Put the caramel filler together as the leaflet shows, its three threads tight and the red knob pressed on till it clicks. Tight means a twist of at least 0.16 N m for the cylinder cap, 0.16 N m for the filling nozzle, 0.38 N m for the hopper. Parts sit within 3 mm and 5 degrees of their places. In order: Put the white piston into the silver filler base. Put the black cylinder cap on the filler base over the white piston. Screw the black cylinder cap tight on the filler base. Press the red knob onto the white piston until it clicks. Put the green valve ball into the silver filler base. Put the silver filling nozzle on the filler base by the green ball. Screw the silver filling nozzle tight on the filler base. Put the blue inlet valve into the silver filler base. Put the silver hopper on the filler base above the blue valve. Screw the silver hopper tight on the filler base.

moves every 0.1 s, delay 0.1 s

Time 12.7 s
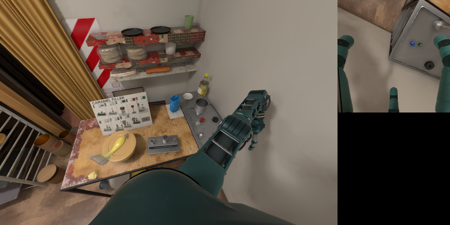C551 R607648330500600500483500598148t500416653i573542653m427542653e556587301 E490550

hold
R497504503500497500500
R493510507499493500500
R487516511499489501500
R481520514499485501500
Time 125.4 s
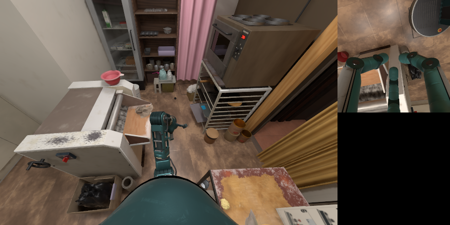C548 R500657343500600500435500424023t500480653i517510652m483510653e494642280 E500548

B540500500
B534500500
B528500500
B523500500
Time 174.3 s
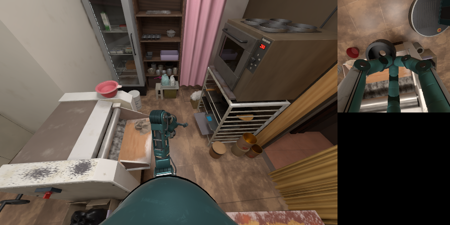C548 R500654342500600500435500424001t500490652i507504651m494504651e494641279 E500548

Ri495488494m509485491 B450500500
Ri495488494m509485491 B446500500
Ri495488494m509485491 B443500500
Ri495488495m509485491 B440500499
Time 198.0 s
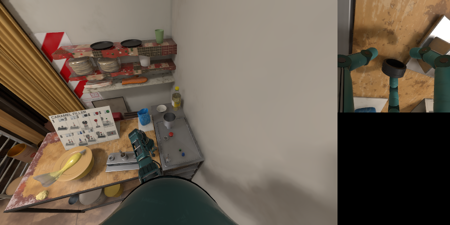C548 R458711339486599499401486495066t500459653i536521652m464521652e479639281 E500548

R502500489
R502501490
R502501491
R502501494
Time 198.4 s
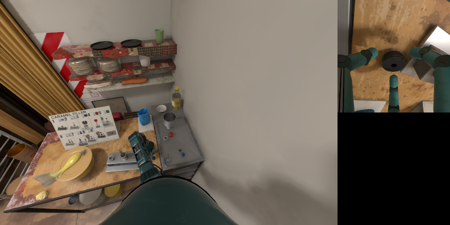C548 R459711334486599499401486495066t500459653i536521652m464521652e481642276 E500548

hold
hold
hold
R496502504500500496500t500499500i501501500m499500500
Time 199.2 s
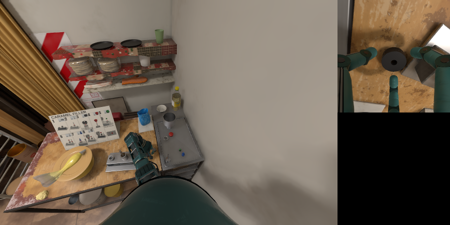C548 R456715338499600500400499492070t500457653i537521652m463522652e474636283 E500548

R499516501
R501510499
hold
hold
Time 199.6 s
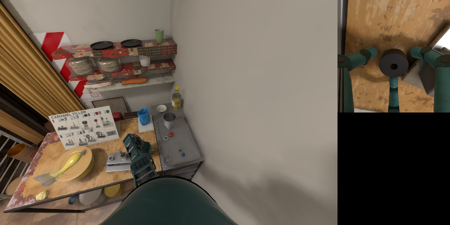C548 R456719338500600500400500493070t500457653i537522652m463522652e471633286 E500548

Rt500503500i498499500m502499500
Rt500509500i493496500m507496500
Rt500513500i490494500m510494500
Rt500512500i490494500m510494500
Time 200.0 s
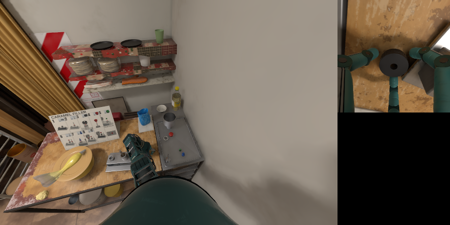C548 R456719338500600500400500493052t500467653i530517652m470518653e471633286 E500548

Rt500506500i496498500m504497500
Rt500503499i497498499m503498499
Rt500509496i489493495m512493495
Rt500516494i481489492m519489492
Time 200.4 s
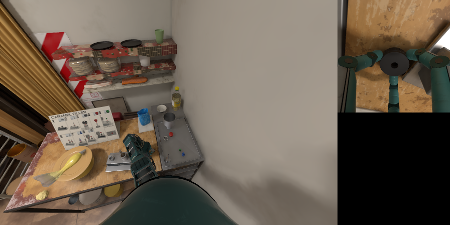C548 R456719338500600500400500493049t500469653i529517652m471517653e471633286 E500548

Rt500518493i479488491m521488491
hold
hold
R500491500t500516494
R501482500501499500500
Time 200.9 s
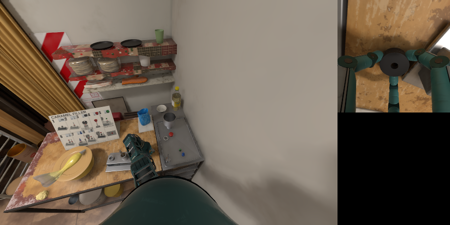C548 R456717338500600500400500493047t500470652i528516652m472516652e472634285 E500548

R501480499500497500500
R500482499500496500500
R500488500
hold
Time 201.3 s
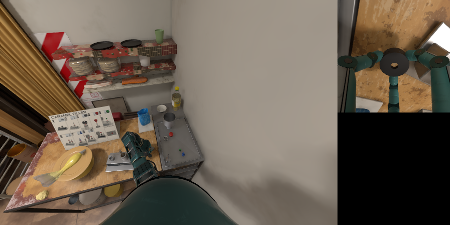C548 R456710338500600501401500488047t500470652i528516652m472516652e474637282 E500548

hold
hold
R500491500500495500500
R500482499500489500500
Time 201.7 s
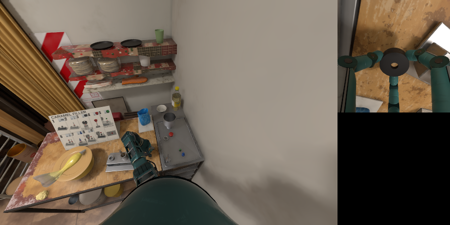C548 R456708338500600500401500486047t500470652i528516652m472516652e474638281 E500548

R501478498500485500500
R502477497500482500500
R502475497500481500500
R501475497500481500500
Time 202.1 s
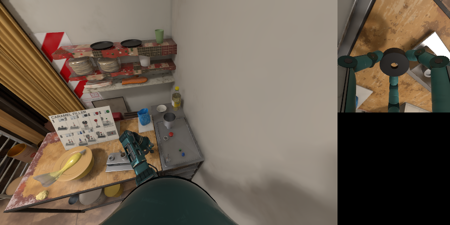C548 R456696337500600500409500457047t500470652i528516652m472516652e478641275 E500548

R501474497500482499500
R500473497500482499500
R498472497500481500500
R497472497500481500500
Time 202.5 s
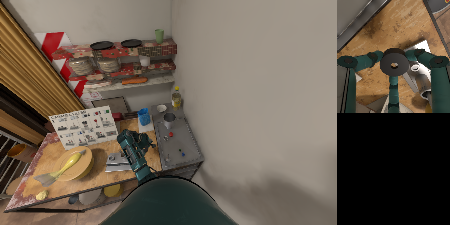C548 R456686336500600501423500437047t500470652i528516652m472516652e480643271 E500548

R496473497500481500500
R494474497500481500500
R493475496500482500500
R492476496499482500500
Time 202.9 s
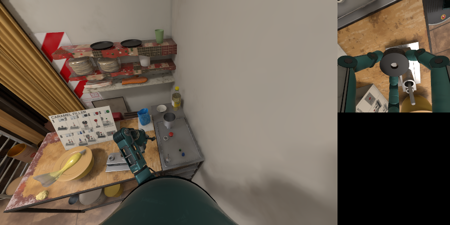C548 R454674334500600501444501417047t500470652i528516652m472516652e479644270 E500548

R490476496499481500500
R488476495500481500500
R485478494500482500500
R483481494500482500500
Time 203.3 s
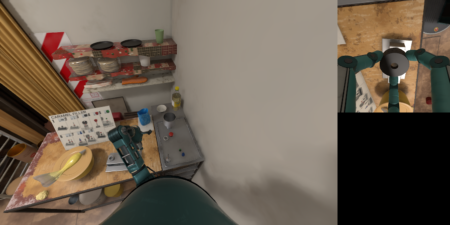C548 R447663331500600501473501404047t500470652i528516652m472516652e477643271 E500548

R480484495500481500500
R478487495499481500500
R477489494499481500500
R476491494500482501500
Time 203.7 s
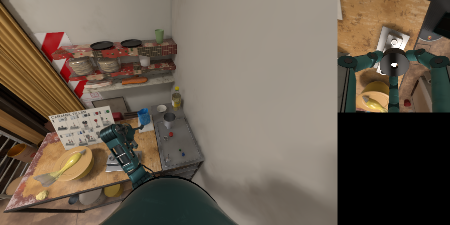C548 R439658329501600500498500400047t500470652i528516652m472516652e473641273 E500548

R476495494500482501500
R477498494500481500500
R477501496500481500500
R478505497500482501500
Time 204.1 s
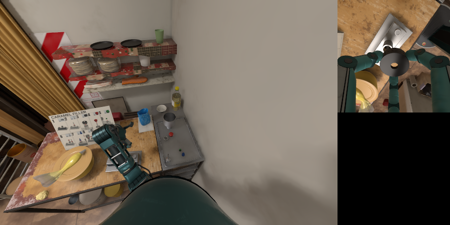C548 R429657327501600500526500403047t500470652i528516652m472516652e470640273 E500548

R480511497500482501500
R482516497500483501500
R489523498500489501500
R496526499500495500500
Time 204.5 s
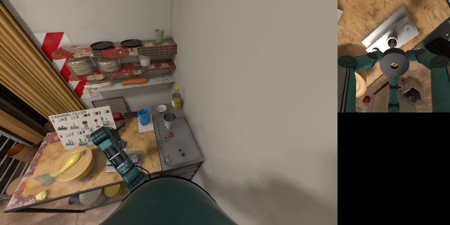C548 R421664326500600500548500412047t500470652i528516652m472516652e470641271 E500548

R500517500500498500500
hold
hold
hold
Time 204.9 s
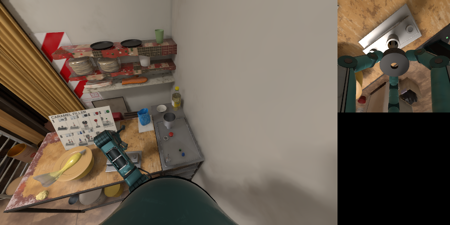C548 R421668326500600500550500413047t500470652i528516652m472516652e472642270 E500548

hold
R499507500
R498514501
R498515501i479490492m521489491
R499513501i479490492
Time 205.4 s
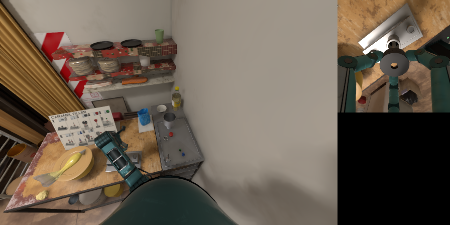C548 R421672326500600500549500413047t500470652i528516652m472516652e472642269 E500548

R500510500i479490492
R500506500i479490492
R499504500i479490492
R499504500i479490492
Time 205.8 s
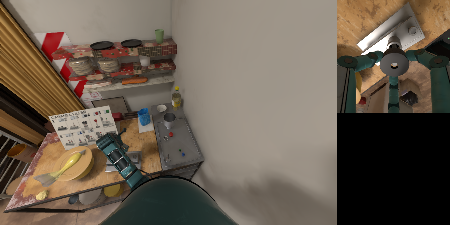C548 R420676326500600500549500413047t500470652i528516652m472516652e473643268 E500548

Ri479490491
Ri479490491
Ri479490492
Ri479490492
R501501500i479490492
R501508499i479490492
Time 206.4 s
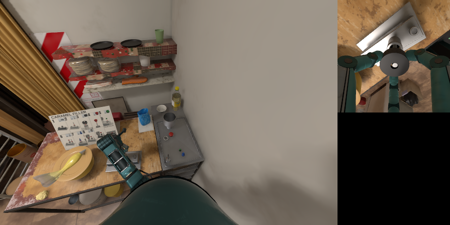C548 R420677326500600500549500413047t500470652i528516652m472516652e473643268 E500548

R500517499i479490492
R500521500i479490491m521489491
R500523500i479490491m521489491
R500521500i479490492m521489491
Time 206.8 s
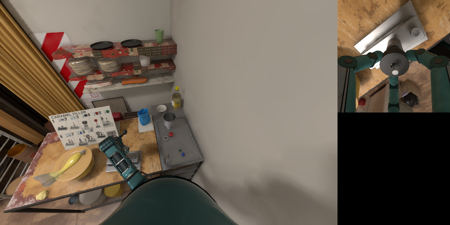C548 R420686326500600500549500413047t500470652i528516652m472516652e475644266 E500548

R500516499500504501500i479490492m521489491
R500509499500523500500i479490492m521489491
R501506498500544500500i480490492
R499503499500554500500i479490492m521489491
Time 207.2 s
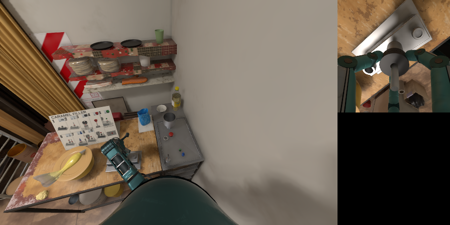C548 R420690326500600500528500404047t500470652i528516652m472516652e472643266 E500548

R498502499500556500500i479490492m521489492
R498502498500555500500i479490492m521489492
R498501498500555500500i479490492m520489492
R498502499499556500500i479490492
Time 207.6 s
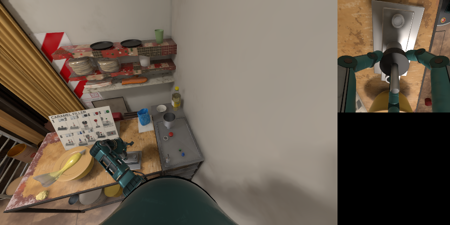C548 R420690326499600501448500414047t500470652i528516652m472516652e462637272 E500548

R498502499499552499500t500512496i484492494m516492494
R499501499500532499500t500504499i494497499m505497499
R499500499500507500500t500499500i501500500m499500500
R499500499499479500500t500499500
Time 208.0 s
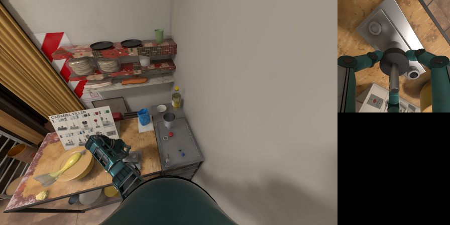C548 R421690326500600501410500457048t500469652i528516652m471517652e457631277 E500548

R499500499499457500500t500499500i502501500m499501500
R500500499500447500500t500499500i502501500m498501500
R500499499500446500500t500495499i505503500m495503500
R500499499500446500500t500494499i504502500
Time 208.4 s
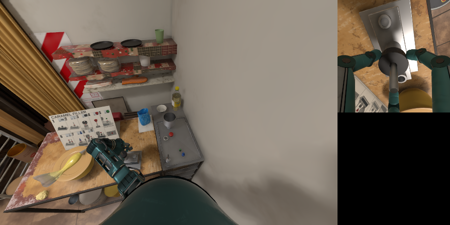C548 R421690326500600500453500412054t500465653i530518652m470518652e465639269 E500548

R501500500500446501500
R501501500500446501500t500498500
R501500501501450501500t500502500i498499500m502499500
R501500501501468501500t500508500i493496500m507496500
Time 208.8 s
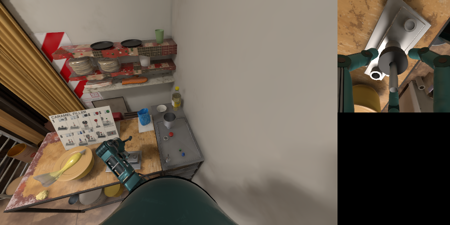C548 R421690325500600499532499405062t500460652i534519652m466520652e475644265 E500548

R501500500500492500500t500511500i491495500m510494500
R501501499500521500500t500501500i497498500m503498500
R500501499500543500500t500506498i492495497m508495497
R500501500500553500500t500512495i484491493m515491493
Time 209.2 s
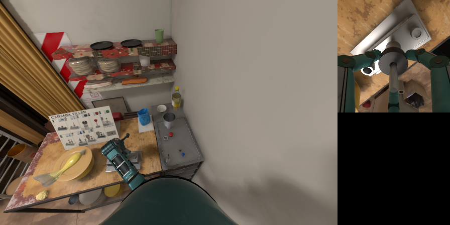C548 R421690325500600500528500404051t500465652i528516652m471517653e473643265 E500548

R499499501500555500500t500516494i482489492m518490492
R499499501500555500500t500515495
R499499501500555500500
R500499500500555499500
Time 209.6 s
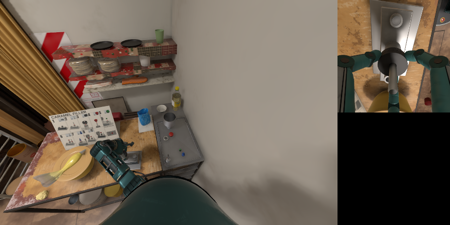C548 R421690326499600500448499415047t500467651i526515651m473516651e463637271 E500548

R500499500500551499500t500511497i487492495m512493495
R501499501500532499500t500504499i496497499m504497499
R501498501500507500500t500499500i501500500m499500500
R501498500500478501500t500499500i501501500
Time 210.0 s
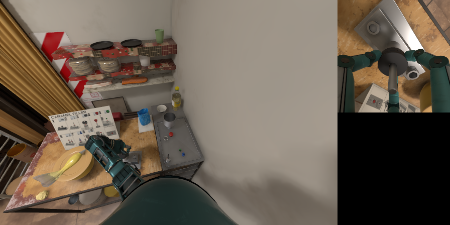C548 R421690326501600500409501458048t500466652i527516652m472516652e457631277 E500548

R501499500500456501500t500498500i501501500m499501500
R501500500500447500500t500498500i501501500m498501500
R501500500500446500500t500497500i502501500m498501500
R501500500500445500500m498501500
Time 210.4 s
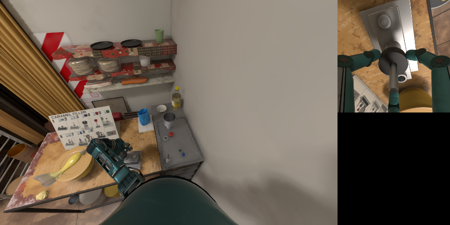C548 R420690326500600500452500412053t500464652i529517652m470517652e465639270 E500548

R501501500501446500500t500499500i503502500m497502500
R500501500501446501500i503502500
R500500500500450501500t500501501i498499501m502499501
R500499500500468501500t500507501m507496501
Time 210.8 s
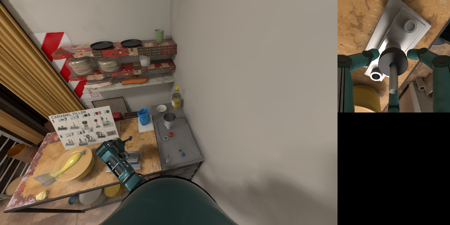C548 R421690326500600500531500405059t500462652i532519652m467519652e475644265 E500548

R500500500500488501500t500510500i496498500m508495500
R500501500500497500500t500505500i495497500m505497500
Rt500501499i498499499m502499499
Rt500507498i491495497m510494497
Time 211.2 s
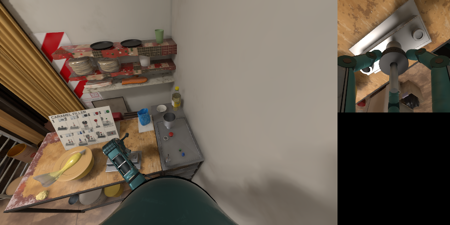C548 R421690326500600500550500413050t500467653i529517653m472516653e476644265 E500548

Rt500514495i483490493m518490493
Rt500519494i479488491m522487490
hold
R501500499t500517494
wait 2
R501501499500524500500t500519493i478487490m523486489
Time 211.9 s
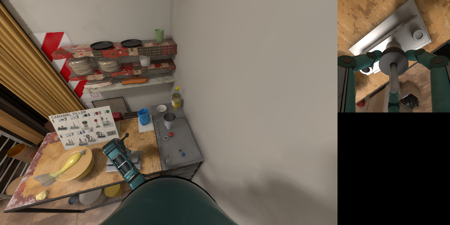C548 R421690325500600500550500413047t500468652i528516652m473516652e477644265 E500548

R501501499500547500500
R501501499500555500500
R501501499500555499500
R501501499500556499500
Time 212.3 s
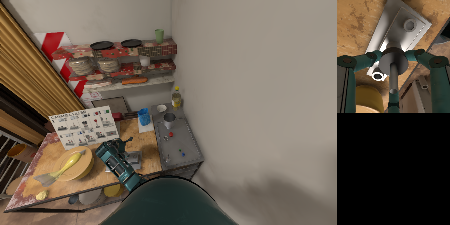C548 R421690326499600500477500403047t500468652i527516652m473516652e469641268 E500548

R501501499500556500500
R501501499499555500500
R500501500499551499500t500515495i483490493m518489492
R500501499499532499500t500505499i494497498m507496498
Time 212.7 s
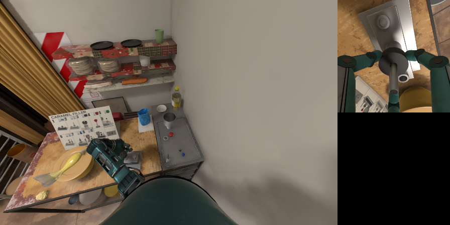C548 R421690326499600500418499442046t500468652i527516652m473516652e458632276 E500548

R500501499500507499500t500499500i501500500m499500500
R500501499499478500500t500498500
R500501500499456500500t500498500i501501500m499501500
R500500500500446500500t500498500i502501500m499501500
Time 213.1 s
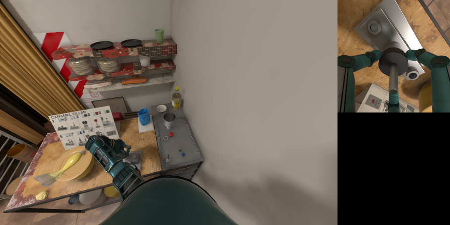C548 R421691326500600499421500439051t500466653i528516652m471517653e460635273 E500548

R500499500501444501500t500495500i505503500m495503500
R500499501501444501500t500495500m495503500
R501499502501445501500m496502500
R500499502501445501500t500499500
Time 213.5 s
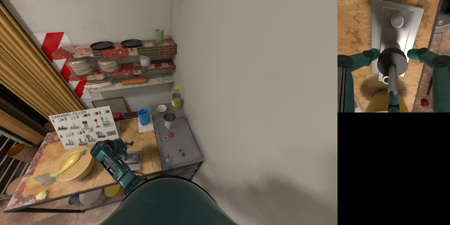C548 R421691326500600499491499400061t500460653i533519652m466519653e471642267 E500548

R500499502501449501500t500503500i498499500m503498500
R500499501501468501500t500509500i493496500m508495500
R500498501501492501500t500502499i498499500m503498499
R500499500500520500500t500508498i490494498m510494497
